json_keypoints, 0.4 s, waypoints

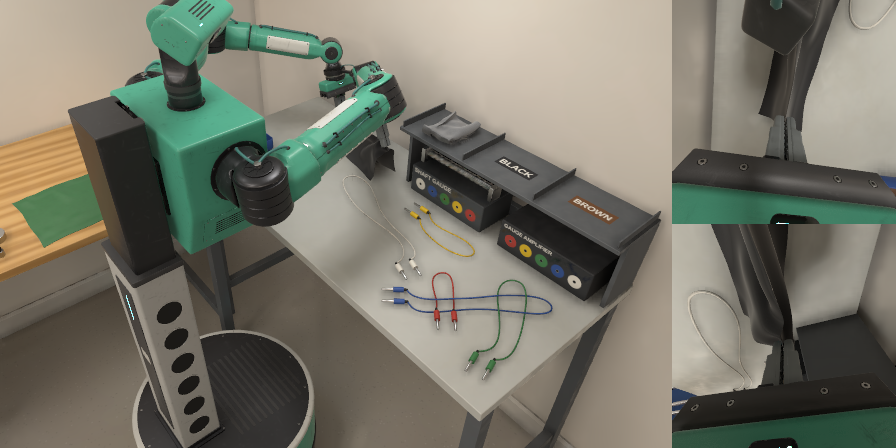R 679 23 947, 0 -44 -90, 100 -7 3, 2. L 691 240 948, 2 -25 -97, -100 5 -3, 2. Base. Camera -406 -1060 1891, 49 59 -64, 77 -64 0
{"right": {"points": [679.7, 76.2, 1054.9, 668.5, 23.8, 947.0, 690.3, 22.2, 947.7]}, "left": {"points": [688.6, 270.6, 1064.3, 680.0, 240.9, 947.9, 701.9, 239.7, 948.6]}, "base": [0.0, 0.0, 0.000]}

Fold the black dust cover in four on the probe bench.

{"right": {"points": [678.3, 101.2, 1084.4, 680.1, 53.1, 974.0, 699.9, 52.1, 976.6]}, "left": {"points": [684.2, 301.4, 1090.7, 688.4, 271.0, 974.3, 708.3, 270.3, 976.9]}, "base": [0.7, -0.2, 0.000]}
